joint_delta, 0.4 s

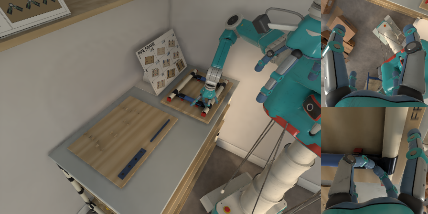R joints -39 85 -7 131 52 -60 -35, 168 -479 848, 3 -6 -100, 27 96 -5, 3, tips 0 -9 111, 79 0 121, 0 7 110, -81 0 120. L joints 132 19 -76 42 -57 115 -31, 417 -17 1390, 0 0 -100, 0 -100 0, 126, tips 0 73 123, 73 0 123, 0 -73 123, -73 0 123. Torso joints 524. Base. Camera 770 129 1616, -33 -64 -70, -89 45 0

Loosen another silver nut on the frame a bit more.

R499501502502500499502505t500496500i499500500m500503500r500500500 L500500500500500500500500 B500500500
